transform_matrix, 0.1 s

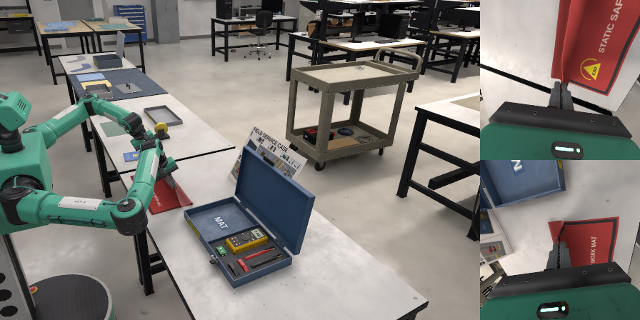R 626 -144 110, 36 3 -93, -93 -7 -36, 2. L 604 174 111, 36 2 -93, -93 -6 -36, 2. Base. Camera 318 -1487 942, 38 80 -46, 91 -42 2
right matrix: 0.074 -0.929 0.364 0.626 -0.997 -0.068 0.027 -0.144 -0.001 -0.365 -0.931 0.110; gripper: 0.002
left matrix: 0.066 -0.930 0.361 0.604 -0.998 -0.062 0.022 0.174 0.002 -0.362 -0.932 0.111; gripper: 0.002
base: 0.000 0.000 0.000

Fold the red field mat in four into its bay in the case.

right matrix: 0.074 -0.894 0.441 0.609 -0.997 -0.067 0.033 -0.144 0.000 -0.442 -0.897 0.101; gripper: 0.000
left matrix: 0.066 -0.899 0.433 0.587 -0.998 -0.059 0.029 0.176 0.000 -0.434 -0.901 0.102; gripper: 0.000
